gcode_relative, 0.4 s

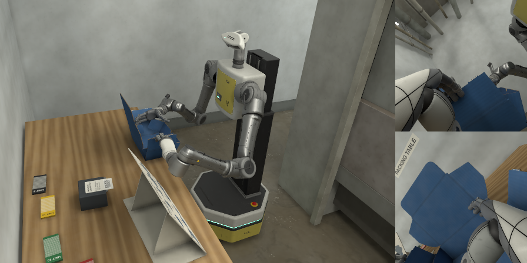R 556 -24 116, 24 96 -11, 97 -25 -5, 104, tips 6 -39 115, 25 143 112, 7 143 112, -11 144 108. L 582 242 114, 2 -79 -62, -2 62 -79, 70, tips 12 -8 134, 25 -93 136, 7 -94 135, -11 -94 132. Base. Camera 1030 1543 1009, -38 -78 -50, -91 41 5

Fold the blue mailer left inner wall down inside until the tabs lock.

T1 G91 G1 X-4.0 Y0.8 Z-2.6 A-0.2 B-0.6 C0.0 S103.7
T1 M100 (ring) -1.1 -0.1 0.0
T2 G91 G1 X0.0 Y0.0 Z0.0 A0.0 B0.0 C0.0 S69.9
